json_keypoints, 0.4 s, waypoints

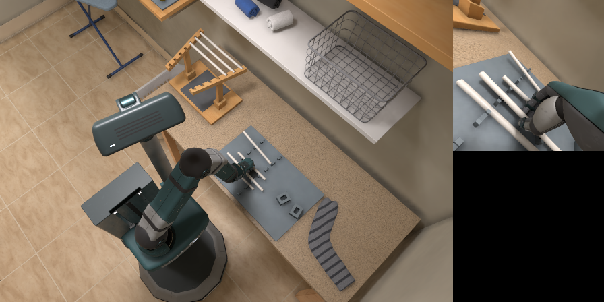R 36 486 38, 0 0 -100, -2 100 0, 8, tips 15 36 124, 21 59 125, 4 58 126. Base. Camera 425 71 1531, -32 26 -91, 67 74 -3
{"arm": {"points": [36.5, 486.1, 157.6, 36.6, 472.3, 37.6, 36.2, 500.0, 37.6], "thumb": [15.4, 35.8, 124.3], "index": [20.7, 58.8, 124.9], "middle": [4.1, 58.3, 125.9]}, "base": [0.0, 0.0, 0.000]}

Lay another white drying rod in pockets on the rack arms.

{"arm": {"points": [36.8, 486.2, 195.9, 36.8, 476.3, 75.9, 36.5, 496.3, 75.9], "thumb": [16.2, 43.7, 122.0], "index": [21.3, 55.1, 123.4], "middle": [4.7, 55.3, 124.0]}, "base": [0.2, 0.0, 0.000]}
